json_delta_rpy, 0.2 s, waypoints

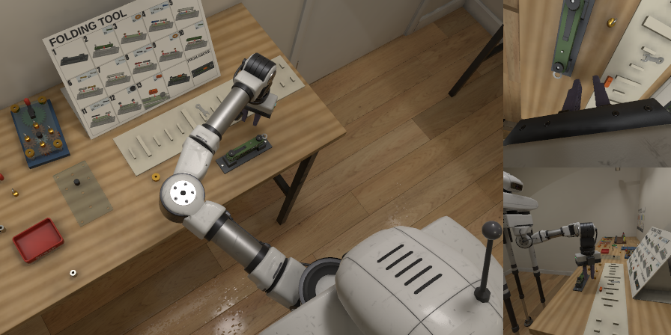R 753 -161 919, 0 0 -100, 80 60 0, 22. Base. Camera 193 325 2143, 32 -30 -90, -52 -85 10

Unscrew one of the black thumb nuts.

{"arm": {"position": {"x": -9.8, "y": 1.5, "z": 2.2}, "rotation": {"roll": 0.0, "pitch": 0.1, "yaw": -25.3}}, "base": {"forward": 0.0, "left": 0.1, "turn_left": 0.0}}
